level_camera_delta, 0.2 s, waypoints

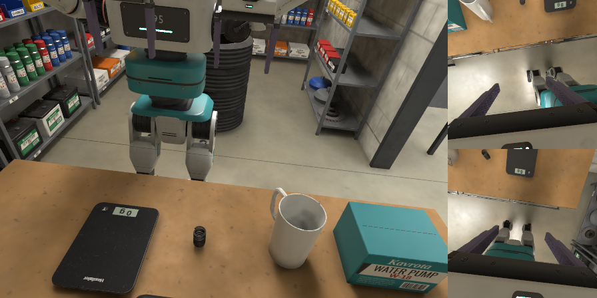R -237 247 716, 0 100 0, -100 0 9, 128. L 71 270 733, 0 100 0, -100 0 9, 128. Camera 589, 5 61 79, 100 -8 0

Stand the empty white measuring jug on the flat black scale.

hold
